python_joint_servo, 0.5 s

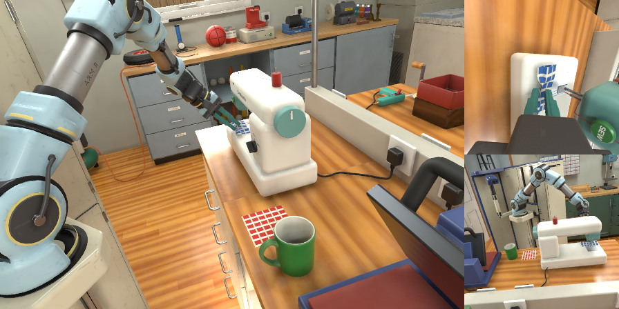R joints -5 48 14 91 -74 45 24, 843 -101 95, 45 -46 -77, 54 -54 64, 11. Torso joints 718. Camera 49 -609 525, 72 48 -50, 49 -86 -13
arm.servo_j([-0.080, 0.840, 0.237, 1.584, -1.286, 0.780, 0.421])
arm.gripper.move(0.011)
torso.move(0.718)

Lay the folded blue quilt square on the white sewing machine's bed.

arm.servo_j([-0.087, 0.825, 0.241, 1.598, -1.278, 0.788, 0.424])
arm.gripper.move(0.013)
